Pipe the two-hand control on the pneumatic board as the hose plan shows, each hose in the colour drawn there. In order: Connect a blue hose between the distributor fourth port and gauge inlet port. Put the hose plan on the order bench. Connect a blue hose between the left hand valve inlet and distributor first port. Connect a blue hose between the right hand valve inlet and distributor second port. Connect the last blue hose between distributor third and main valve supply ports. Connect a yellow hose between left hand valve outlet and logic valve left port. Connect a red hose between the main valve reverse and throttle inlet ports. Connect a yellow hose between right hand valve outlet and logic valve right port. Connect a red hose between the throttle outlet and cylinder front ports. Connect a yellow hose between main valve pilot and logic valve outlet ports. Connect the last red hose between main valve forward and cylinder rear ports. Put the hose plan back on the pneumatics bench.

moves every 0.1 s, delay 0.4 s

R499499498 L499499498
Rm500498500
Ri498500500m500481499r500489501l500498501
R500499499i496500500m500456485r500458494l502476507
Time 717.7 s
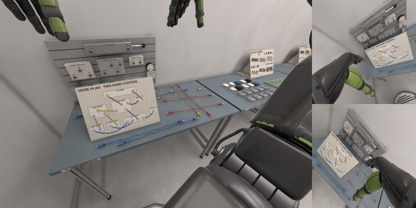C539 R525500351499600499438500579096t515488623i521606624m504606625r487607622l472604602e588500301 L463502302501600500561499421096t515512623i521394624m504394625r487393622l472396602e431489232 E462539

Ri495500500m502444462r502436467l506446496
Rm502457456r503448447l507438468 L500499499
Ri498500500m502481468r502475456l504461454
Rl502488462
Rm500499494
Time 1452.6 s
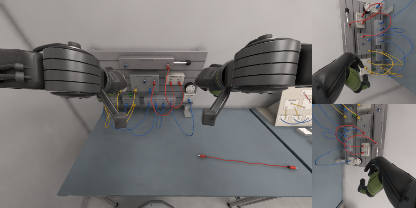C541 R554551327557571541442500582013t517527607i517567608m506544574r490540566l479539559e615511270 L462553327443572540443500418011t518472607i517434608m507457574r490460566l479461560e401514279 E500540

B483439500
B483436500
B483435500
B483435499
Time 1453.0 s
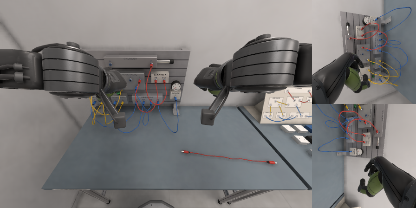C541 R553551327557571541442500582013t517527607i517567608m506544574r490540566l479539559e611511271 L462553327443572540443500418012t518472607i517434608m507457574r490460566l479461560e397514280 E500540

B483435499
B483436500
B483437500
B484440500
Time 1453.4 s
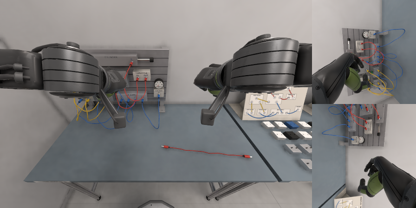C541 R553551327557571541442500582013t517527607i517567608m506544574r490540566l479539559e610511271 L461553327443572540443500418012t518472607i517434608m507457574r490460566l479461560e396514280 E500540

B485443499
B486447500
B487451500
B489457500
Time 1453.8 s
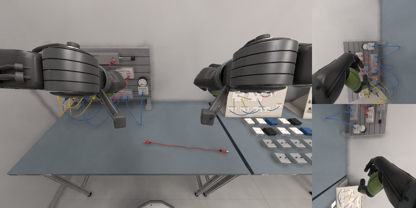C541 R553551327557572541442500582013t517527607i517567608m506544574r490540566l479539559e610511271 L461553327443572540443499418011t518472607i517434608m507457574r490460566l479461560e396514280 E500540

B490463500
B491469500
B493475500
B496482499
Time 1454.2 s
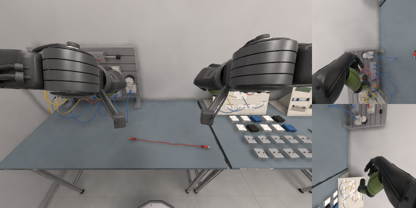C541 R553551327557572541442500582013t517527607i517567608m506544574r490540566l479539559e610511271 L461553327442572540443499418011t518472607i517434608m507457574r490460566l479461560e396514280 E500540

B497489500
hold
hold
R498500498 L497500499t500501500i500499500 B500500500
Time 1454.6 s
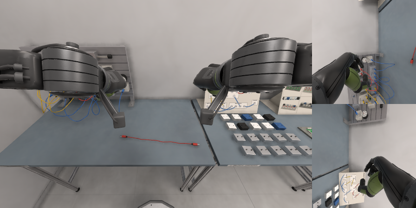C541 R552551327557572541442500582013t517527607i517567608m506544574r490540566l479539559e611511271 L461553327442572540443499418011t518472607i517434608m507457574r490460566l479461560e397515280 E500540

R500506499500502500500 L498507500500499500500
R503515500500504500500 L500515501500497500500
R504525501500507500500 L499524504500495500500
R503532501500509500500 L496530507500494500500
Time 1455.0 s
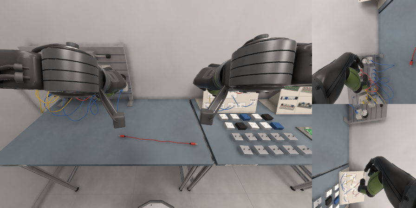C541 R553551327557571541442500582013t517527607i517567608m506544574r490540566l479539559e613511271 L461553327443572540443499418012t518472607i517434608m507457574r490460566l479461560e399515279 E500540

R502537501500510500500 L493536508500494500500
R502539501500510500500e486507522 L492539507500494500500e505515514
R503540501500510500500 L492540507500493500500
R504540500501511500500 L494539507500493500500
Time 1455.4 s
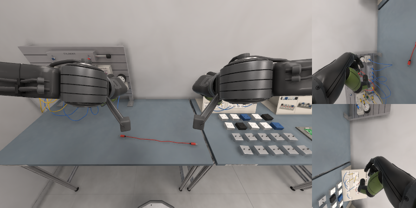C541 R554560328560572536449500586013t517527607i517567608m506544574r490540566l479539559e612512274 L460561329441572536447499415013t517473607i517433608m507457574r490460566l479461560e400517282 E500540

R504541500500511500500 L495539507500493500500
R504541501500510500500e482517524 L494539508501493500500
R504542501500510500500 L494540507501493500500e510520514
R504541501500511500500 L493539506500493500500
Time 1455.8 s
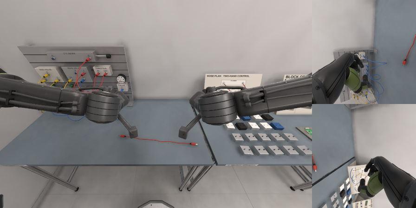C541 R556577328565572526462500593013t517527607i517567608m506544574r490540566l479539559e606515283 L457579332437572530456499410013t517473607i517433608m507457574r490460566l479461560e402523288 E500540

R504540501500511500500 L494539507500493500500
R504539501500510500500 L494539508500493500500
R504540501500510500500e484527517 L494540508500493500500e510524511
R504541501500511500500 L493540508500493500500
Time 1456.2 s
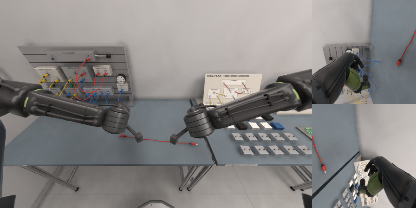C541 R557595328568572516477500597013t517527607i517567608m506544574r490540566l479539559e599523293 L454596335434572523466499406013t517473607i517433608m507457574r490460566l479461560e406532295 E500540

R504540502501511500500 L493539508501493500500
R505540501500510500500 L493539508501493500500
R504540501500509500500e489530508 L494539507500494500500e511524507
R504540501500507500500 L496539505500495500500
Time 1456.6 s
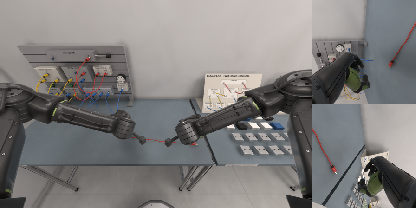C541 R559610328570572506491500600013t517527607i517567608m506544574r490540566l479539559e592535301 L452611338432572516475499403013t517473607i517433608m507457574r490460566l479461560e410543300 E500540

R502537500500504500500 L497536503
R500532499 L499532500
R499524499e492516502 L500524499
R499516499 L501516499
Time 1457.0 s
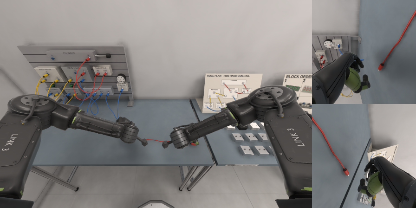C541 R561630329570571494508500600013t517527607i517567608m506544574r490540566l479539559e587548306 L448630342431571509486499401013t517473607i517433608m507457574r490460566l479461560e414553303 E500540

R500507499 L500507500
R501503498
hold
hold
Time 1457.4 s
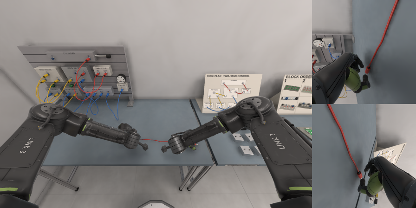C541 R561643329570571492511501599013t517527607i517567608m506544574r490540566l479539559e583559307 L448643343430571508488499401013t517473607i517433608m507457574r490460566l479461560e417563304 E500540

L500499499
hold
R500499500
hold
